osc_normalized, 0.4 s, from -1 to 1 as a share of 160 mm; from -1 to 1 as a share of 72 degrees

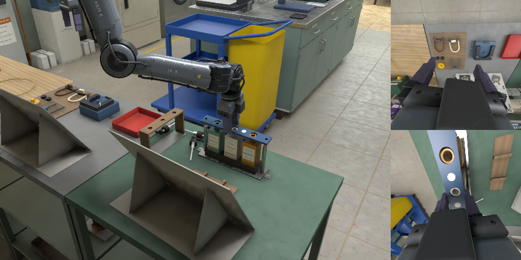R 378 -491 154, 14 3 -99, -97 -20 -15, 39. L 263 381 358, 0 0 -100, 0 -100 0, 94. Base. Camera -417 -1161 782, 58 62 -53, 73 -69 -1

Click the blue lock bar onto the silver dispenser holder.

[-0.004, 0.000, -0.033, -0.021, 0.102, -0.003, 0.97, 0.000, 0.000, 0.000, 0.000, 0.000, 0.000, -1.00, 0.000, 0.000, 0.000]
